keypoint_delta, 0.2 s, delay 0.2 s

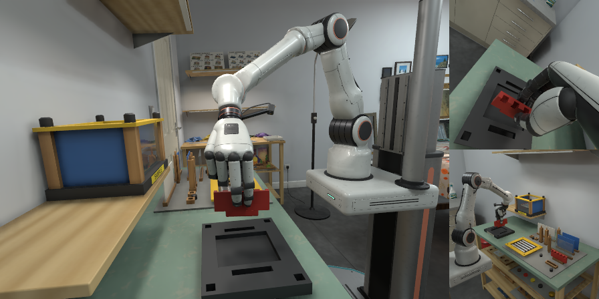R 32 211 512, 1 100 1, -6 1 -100, 8, tips 21 50 176, 34 79 178, 9 80 177, -14 60 80, -31 60 72. Base. Camera 342, -1 18 98, 100 5 0

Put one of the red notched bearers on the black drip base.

R505512416494501487501500503t503527490i497487495m499489494r500500500l501500500
